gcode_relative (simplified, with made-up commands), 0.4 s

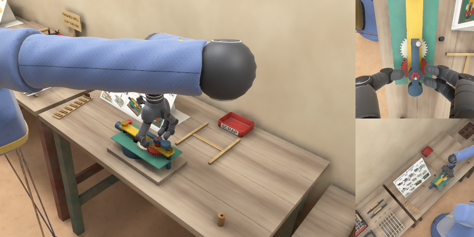R 552 -295 117, 6 0 -100, 99 9 6, 41, tips 0 -33 159, 15 30 160, -15 30 160. Base. Camera -59 -1086 889, 55 62 -56, 76 -65 4

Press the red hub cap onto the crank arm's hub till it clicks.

G91 G1 X-0.2 Y0.9 Z9.9 A0.0 B0.0 C0.0 S42.1
M100 (thumb) 0.0 1.0 -0.1
M100 (middle) 0.0 -0.3 0.9
